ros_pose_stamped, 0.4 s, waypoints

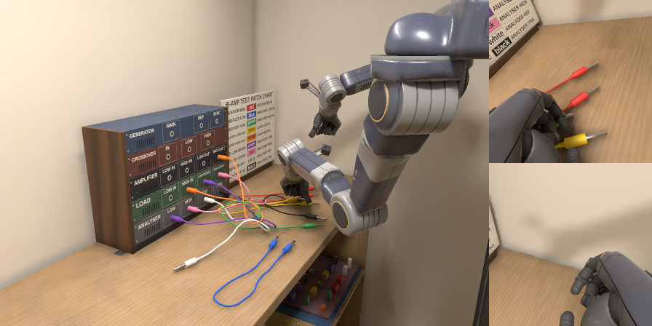R 472 -436 1007, 43 -4 -90, -8 -100 0, 12, tips 17 28 107, 17 66 108, 7 44 74, -10 41 66, -21 39 59. L 424 -256 840, -25 -23 -94, -66 75 0, 11, tips 17 -28 107, 18 -66 108, 7 -44 73, -10 -40 66, -21 -39 60. Base. Camera -5 840 1311, 49 -82 -28, -86 -51 -1
right_pose: {position: {x: 0.4717, y: -0.4361, z: 1.0070}, orientation: {x: 0.974, y: -0.040, z: 0.224, w: 0.010}}
right_gripper: {position: 0.0121}
right_thumb: {thumb_x: 0.0172, thumb_y: 0.0277, thumb_z: 0.1066}
right_index: {index_x: 0.0173, index_y: 0.0660, index_z: 0.1080}
right_middle: {middle_x: 0.0065, middle_y: 0.0436, middle_z: 0.0738}
right_ring: {ring_x: -0.0100, ring_y: 0.0406, ring_z: 0.0660}
right_little: {little_x: -0.0210, little_y: 0.0390, little_z: 0.0594}
left_pose: {position: {x: 0.4242, y: -0.2562, z: 0.8400}, orientation: {x: 0.347, y: -0.922, z: 0.062, w: 0.161}}
left_gripper: {position: 0.0113}
left_thumb: {thumb_x: 0.0170, thumb_y: -0.0284, thumb_z: 0.1067}
left_index: {index_x: 0.0175, index_y: -0.0657, index_z: 0.1076}
left_middle: {middle_x: 0.0067, middle_y: -0.0438, middle_z: 0.0735}
left_ring: {ring_x: -0.0097, ring_y: -0.0400, ring_z: 0.0656}
left_little: {little_x: -0.0213, little_y: -0.0390, little_z: 0.0596}
base: {forward: 0.0000, left: 0.0000, turn_left: 0.000}

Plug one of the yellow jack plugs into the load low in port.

right_pose: {position: {x: 0.4718, y: -0.4361, z: 1.0069}, orientation: {x: 0.974, y: -0.040, z: 0.223, w: 0.010}}
right_gripper: {position: 0.0126}
right_thumb: {thumb_x: 0.0172, thumb_y: 0.0273, thumb_z: 0.1061}
right_index: {index_x: 0.0172, index_y: 0.0659, index_z: 0.1079}
right_middle: {middle_x: 0.0065, middle_y: 0.0436, middle_z: 0.0733}
right_ring: {ring_x: -0.0100, ring_y: 0.0407, ring_z: 0.0660}
right_little: {little_x: -0.0207, little_y: 0.0389, little_z: 0.0594}
left_pose: {position: {x: 0.4405, y: -0.2417, z: 0.8439}, orientation: {x: 0.344, y: -0.912, z: 0.078, w: 0.210}}
left_gripper: {position: 0.0109}
left_thumb: {thumb_x: 0.0170, thumb_y: -0.0283, thumb_z: 0.1067}
left_index: {index_x: 0.0173, index_y: -0.0651, index_z: 0.1077}
left_middle: {middle_x: 0.0067, middle_y: -0.0438, middle_z: 0.0745}
left_ring: {ring_x: -0.0098, ring_y: -0.0401, ring_z: 0.0659}
left_little: {little_x: -0.0208, little_y: -0.0391, little_z: 0.0589}
base: {forward: 0.0000, left: -0.0001, turn_left: 0.000}
